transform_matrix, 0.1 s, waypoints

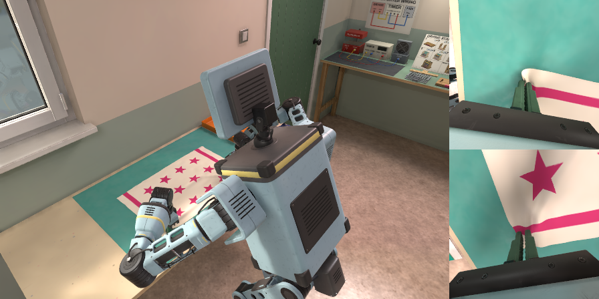R 404 -239 16, 0 0 -100, 100 -1 0, 6. L 389 274 16, 0 0 -100, 100 -1 0, 3. Base. Camera -413 755 1091, 56 -59 -58, -74 -68 -2
right matrix: 0.006 1.000 -0.003 0.404 1.000 -0.006 0.001 -0.239 0.001 -0.003 -1.000 0.016; gripper: 0.006
left matrix: 0.010 1.000 0.005 0.389 1.000 -0.010 0.003 0.274 0.003 0.005 -1.000 0.016; gripper: 0.003
base: 0.000 0.000 0.000

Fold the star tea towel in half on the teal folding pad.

right matrix: 0.012 1.000 0.004 0.406 1.000 -0.012 0.002 -0.240 0.002 0.004 -1.000 0.014; gripper: 0.007
left matrix: 0.011 1.000 0.002 0.389 1.000 -0.011 0.002 0.275 0.002 0.002 -1.000 0.013; gripper: 0.004
base: 0.000 0.001 0.000
